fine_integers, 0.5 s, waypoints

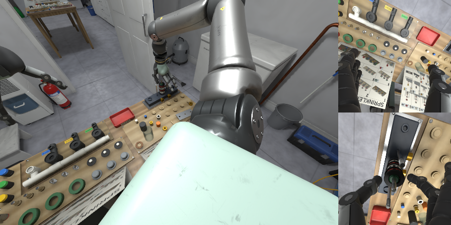R 478 -574 115, 0 0 -100, -100 0 0, 48, tips 0 -34 145, 23 93 137, 0 32 147, -23 95 136. L 557 -67 363, 0 0 -100, 0 -100 0, 126, tips 0 76 145, 23 -74 147, 0 -74 147, -23 -74 147. Camera 96 -67 621, 33 -52 -79, -84 -54 0
47759,-57379,11491,-22217,22161,-15,4804,0,-3375,14499,2303,9305,13683,0,3198,14665,-2303,9464,13599,55661,-6743,36300,-31390,3,36,12610,0,7575,14485,2303,-7409,14653,0,-7409,14653,-2303,-7409,14653

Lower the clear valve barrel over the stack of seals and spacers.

47769,-57361,14474,-21101,23224,26,4900,0,-3387,14502,2303,10205,12983,0,3224,14663,-2303,9949,13225,55657,-6751,36300,-31401,2,21,12610,0,7575,14485,2303,-7409,14653,0,-7409,14653,-2303,-7409,14653
